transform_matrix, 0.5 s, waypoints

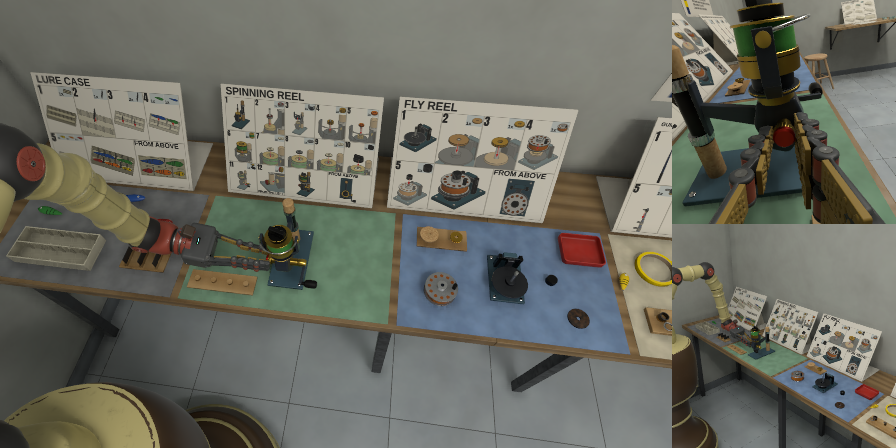R 429 -354 82, -29 -94 -20, -94 31 -10, 21. Base. Camera -58 -470 932, 54 -7 -84, -17 -99 -2
matrix: -0.158 -0.945 -0.287 0.429 -0.162 0.311 -0.937 -0.354 0.974 -0.102 -0.202 0.082; gripper: 0.021
base: 0.000 0.000 0.000

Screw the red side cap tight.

matrix: -0.122 -0.951 -0.286 0.429 -0.172 0.304 -0.937 -0.354 0.978 -0.065 -0.200 0.082; gripper: 0.011
